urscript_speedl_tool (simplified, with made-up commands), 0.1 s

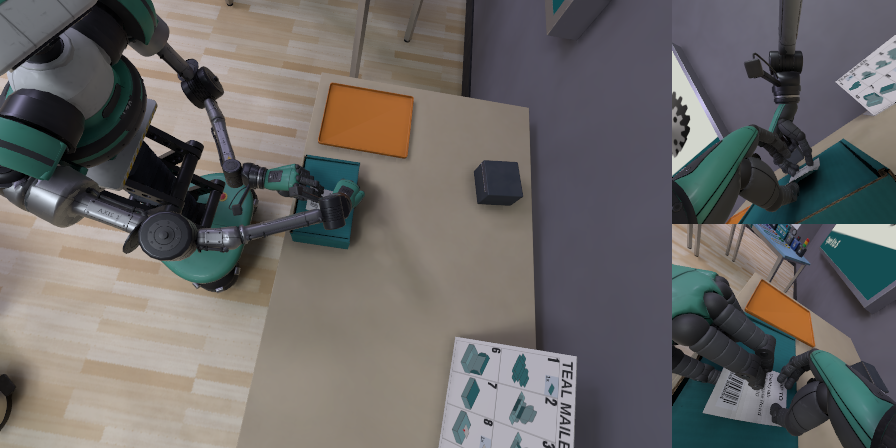R 59 885 369, 1 100 1, 42 -1 91, 29, tips 15 26 123, 23 71 125, 6 69 124, -10 40 64, -21 39 58. L -17 862 379, 78 62 -11, -61 79 7, 35, tips 15 -21 125, 23 -72 126, 6 -71 126, -10 -41 66, -22 -39 59. Base. Camera 1756, 5 94 33, 100 -5 0

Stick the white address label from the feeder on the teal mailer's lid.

right: speedl(in_tool([0.000, 0.000, 0.000, 0.00, 0.00, 0.00]), a=5)
right: rq_move(206)
right: set_thumb([-0.006, -0.022, 0.005])
right: set_index([0.004, 0.012, 0.009])
right: set_middle([0.000, 0.018, 0.011])
right: set_ring([0.000, 0.005, -0.016])
right: set_little([0.000, 0.000, 0.000])
left: speedl(in_tool([-0.008, 0.027, -0.035, 0.00, 0.00, 0.00]), a=5)
left: rq_move(163)
left: set_thumb([0.000, 0.000, 0.000])
left: set_index([0.000, 0.000, 0.000])
left: set_middle([0.000, 0.000, 0.000])
left: set_ring([0.000, 0.000, 0.000])
left: set_little([0.000, 0.000, 0.000])
set_base([0.000, 0.000, 0.00])
